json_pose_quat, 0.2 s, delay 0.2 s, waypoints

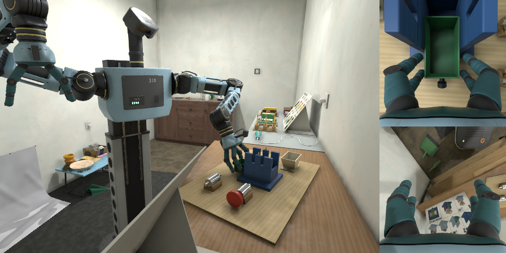R 330 -383 356, 0 0 -100, 0 100 0, 112, tips 19 -66 131, 19 66 131, -19 66 131, -19 -66 131. L 475 254 48, 49 11 -86, 21 -98 0, 72, tips 19 44 131, 19 -44 131, -19 -44 131, -19 44 131. Base. Camera 1002 -423 416, -77 59 -24, 61 79 0
{"right": {"position": [0.330, -0.383, 0.356], "rotation": [0.001, 0.001, -1.000, 0.001], "gripper": 0.112, "thumb": [0.019, -0.066, 0.131], "index": [0.019, 0.066, 0.131], "middle": [-0.019, 0.066, 0.131], "ring": [-0.019, -0.066, 0.131]}, "left": {"position": [0.475, 0.254, 0.048], "rotation": [0.028, -0.960, -0.102, -0.261], "gripper": 0.072, "thumb": [0.019, 0.044, 0.131], "index": [0.019, -0.044, 0.131], "middle": [-0.019, -0.044, 0.131], "ring": [-0.019, 0.044, 0.131]}, "base": [0.000, 0.000, 0.000]}

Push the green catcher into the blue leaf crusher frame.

{"right": {"rotation": [0.001, 0.000, -1.000, 0.001]}, "left": {"position": [0.431, 0.247, 0.048], "rotation": [0.029, -0.959, -0.106, -0.260], "ring": [-0.019, 0.046, 0.131]}, "base": [0.001, 0.000, 0.000]}
